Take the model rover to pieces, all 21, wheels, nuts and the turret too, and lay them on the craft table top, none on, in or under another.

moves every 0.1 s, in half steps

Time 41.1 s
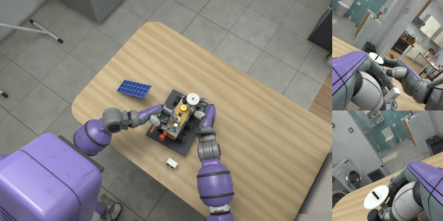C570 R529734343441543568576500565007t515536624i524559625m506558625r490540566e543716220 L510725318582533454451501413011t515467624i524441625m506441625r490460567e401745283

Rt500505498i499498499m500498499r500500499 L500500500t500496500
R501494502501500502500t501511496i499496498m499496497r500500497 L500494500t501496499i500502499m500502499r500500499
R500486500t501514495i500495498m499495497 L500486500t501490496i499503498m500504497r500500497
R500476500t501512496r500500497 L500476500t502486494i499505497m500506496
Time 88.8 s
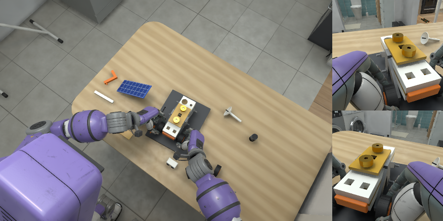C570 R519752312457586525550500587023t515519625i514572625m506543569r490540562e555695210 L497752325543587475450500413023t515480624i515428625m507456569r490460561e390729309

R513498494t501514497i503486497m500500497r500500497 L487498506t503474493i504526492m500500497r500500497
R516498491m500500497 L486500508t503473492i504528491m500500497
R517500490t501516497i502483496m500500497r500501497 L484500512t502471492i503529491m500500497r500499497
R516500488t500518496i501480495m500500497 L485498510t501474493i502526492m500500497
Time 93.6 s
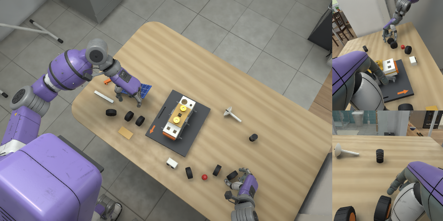C570 R570757276471586541582500557038t515511625i515583626m506543574r490540566e553684175 L469720339496597474406505534037t515489625i516418625m507457574r490459566e389700329

L601496470515526494500
L601498470515526494500
L603500469517528493500
L603502469517526493500
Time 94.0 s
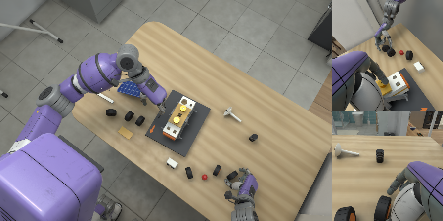C570 R570757276471586541582500557038t515511625i515583626m506543574r490540566e553684175 L493720332496599488417503555037t515489625i516418625m507457574r490459566e411699330

L600506468517526493500
L597514468515526494500
L579526473513522494500e571488482
L544540486509514496500
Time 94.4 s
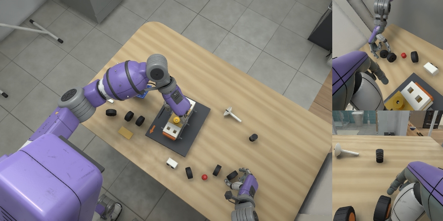C570 R570757276471586541582500557038t515511625i515583626m506543574r490540566e553684175 L511723327498600497427501568037t515489625i516417625m507457574r490459566e430696326

L515538497505508497500
L502522499
L500506500502500499500
hold
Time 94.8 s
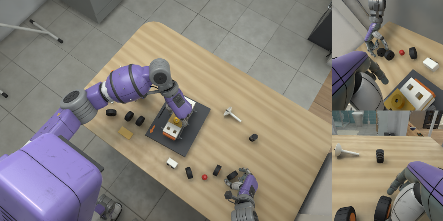C570 R570757276471586541582500557038t515511625i515583626m506543574r490540566e553684175 L513728326499600500429500571037t515489625i516417625m507457574r490459566e431697325

hold
Li500499500m499500501
Lt500505500i501493501m499499510
Lt500513501i504485501m498488533
Lt500519499i506482499m499460547
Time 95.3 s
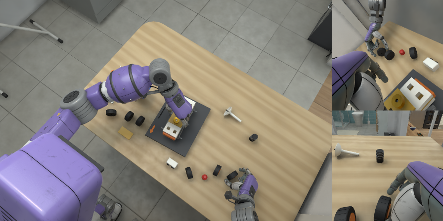C570 R570757276471586541582500557038t515511625i515583626m506543574r490540566e553684175 L513728326500600500429500571047t515495625i517409627m506456588r490459566e431697325

Lt500517498i507485498m500447539
Lm502456518
Lm502473502
Lm501487499
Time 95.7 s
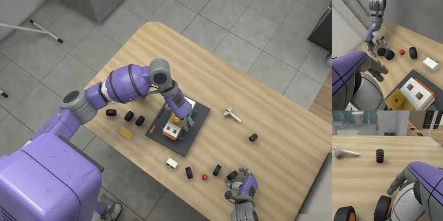C570 R570757276471586541582500557038t515511625i515583626m506543574r490540566e553684175 L513728326500600500429500571096t515511623i523395624m506404626r490459566e431697325

hold
Lt500495501i500504501m500502500
R502488496 L500502500500506500500t500489501i500510501m500509500
R506474491 L500504500500514500500t500485501i500514501m500512500
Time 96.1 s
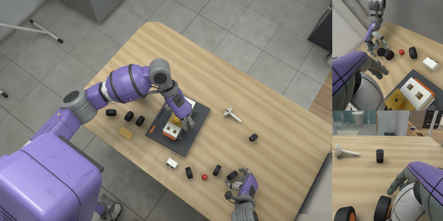C570 R570757276471586541582500557038t515511625i515583626m506543574r490540566e553683175 L513728326500600500430500571096t515509624i524397625m506397625r490459566e431697325

R507458490 L499506498500518500500t500488500i500512500m500512500
R504446492 L500506497500518500500t500489500i500511500m500512500
R502446496 L500508500500518500500t500488500i500511500m500512500
R500456500 L500508500500518500500t500486500i500511500m500512500
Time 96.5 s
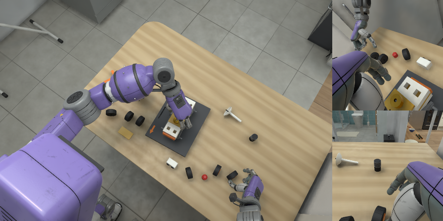C570 R571747274471586541582500557038t515511625i515583626m506543574r490540566e552679171 L513729326500600500439500580064t515493624i524414626m506412625r490459566e435696324

R498474501 L500510500500518500500t500488500i500511500m500512500
R498490501501500502500 L502510499500518500500t501500500i500501500m500501500
L500510500500518500500t501496499i500503499m500503499r500500499
L500510500500518500500t500499500i500504500m500504500r500501500
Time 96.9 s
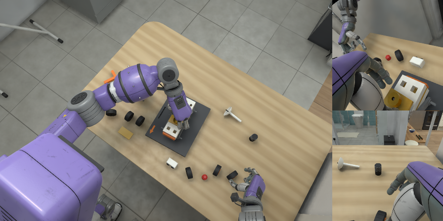C570 R571743274471586542582500557038t515511625i515583626m506543574r490540566e552678170 L513732326500600500452500588045t515482624i524423625m506422625r490459566e439695322

L498510501500518500500t500497500m500505500
L500510500500518500500t500497500i500504500m500504500r500500501
L500510500500516500500t500495499r500499500
L500510500500514500500t499500500
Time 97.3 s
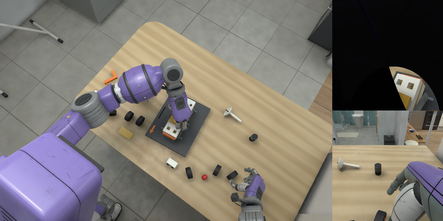C570 R571743274471586542582500557038t515511625i515583626m506543574r490540566e552678170 L513734326500600500464500593034t515478624i524429625m506428625r490460566e442693321

L502508499500512500500t500499500i500501500m500501500
L503506500501510502500t500494499i500504499m500504499r500500498
L501504502t500497500i500503500m500503500r500501500
L500502500500500500500t500493500i500507500m500508500
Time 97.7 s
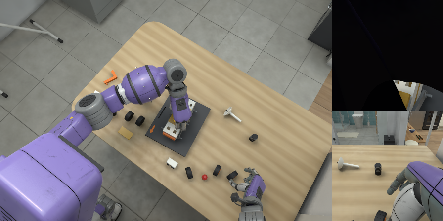C570 R571743274471586542582500557038t515511625i515583626m506543574r490540566e552678170 L513735326499600500471500596027t515474623i524432625m506431625r490460565e446692319

Lt500491501i500510501m500511501
L498500501500496500500t500498500i499500500m500501500
Lt501495498i499499499m500499499r500499498
L500502500500494500500t501490496i499501498m500501497r500500497
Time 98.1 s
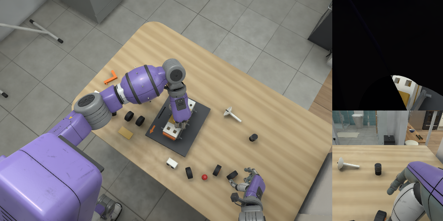C570 R571743274471586542582500557038t515511625i515583626m506543574r490540566e552678170 L513735327500600500469500595021t515471624i523435625m506435625r490460565e444693320

L502502499502462499500t501489497i500503499r500500497
L502500499502422499500t501488497i500506499m500505499r500500497
L497500500500398500500r500500497e398552528
L499500498499392498500m499506499r500500497
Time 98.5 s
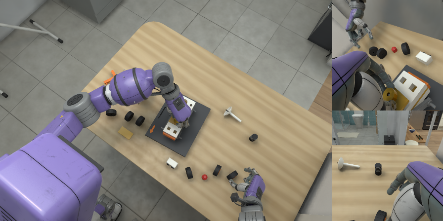C570 R571743274470586542582500557038t515511625i515583626m506543574r490540566e552678170 L513735327499600501429499570018t514469623i524436625m507436625r490460561e431701324

L499500498499388498500t503489497i499506499m499507498r500500497
L500500500499388498500t503488497r500499497
L502502499499390498500
L502502499500388500500
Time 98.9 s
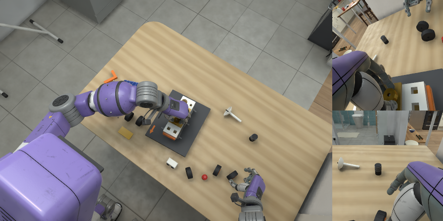C570 R571743274470586542582500557038t515511625i515583626m506543574r490540566e552678170 L513735326499600500400499495017t515469624i524437625m506437625r490459557e418707325

L502502499500390500500i499505498m500505498r500499499
R501500502 L503500500500386500500
L501500502500388500500
L500502500501390502500t503488497i499504499m500504499r500499499e579500469
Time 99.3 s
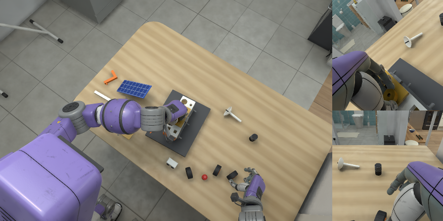C570 R571743274471586542582500557038t515511625i515583626m506543574r490540566e552678170 L513735326500600499436500423017t514470624i523437625m506437625r490458556e426712319

L500502500501422502500t501495499i500502500m500502500e558482486
L501500502t500501500i500499500m500499500r500501500e524478503
L501500502501526502500r500501501e481482518
L500502503500576503500t501501500i500498500m500498500
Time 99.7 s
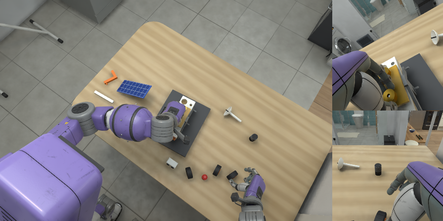C570 R571743274471586542582500557038t515511625i515583626m506543574r490540566e552678170 L513735326501600500463500407019t514471624i524437625m506436625r490458556e431709319

L498502501500602503500t501501500i500497500m500498500
L498502501498608501500t500503500i500496500m500496500
L498500501497612500500t500506500i500494500m500494500r500501504
L500498503499612498500r500501505
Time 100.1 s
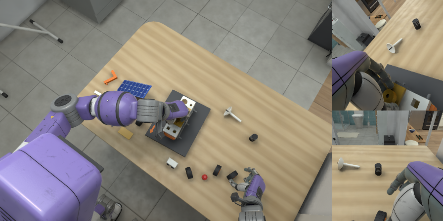C570 R571743274471586542582500557038t515511625i515583626m506543574r490540566e552678170 L513736326499600500406499465028t515475624i523432625m506432625r490459558e418706325

L501498502499612498500i500496500m500496500r500501506
L501498502497610500500r500500505
L501498502497610500500r500500504
L501498502497612500500
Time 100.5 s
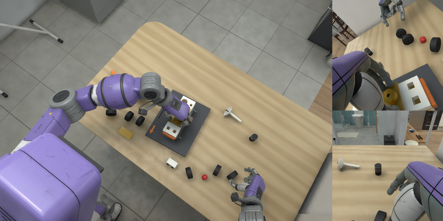C570 R571743274471586542582500557038t515511625i515583626m506543574r490540566e552678170 L513735327499600501410499544035t515478624i523428625m506428625r490460565e422700327

L502498499497612500500
L502498496497608500500t500499500i500499500r500500501e605444472
L500498497500576500500t500493500i500505500m501506500
Lt500488500i500510500m501511500
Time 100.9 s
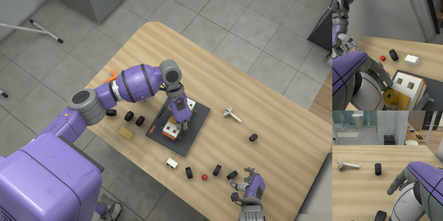C570 R571743274470586542582500557038t515511625i515583626m506543574r490540566e552678170 L513735326500600500462500593032t515476624i524429625m506429625r490460566e441691322

Lt500489500i500510500m500511500
Lt501500500i500505501m500501500
L502500499500498500500t501497498i500497500m500499499r500500499
L502502499500494500500t501491497i499499499m500502498r500500497
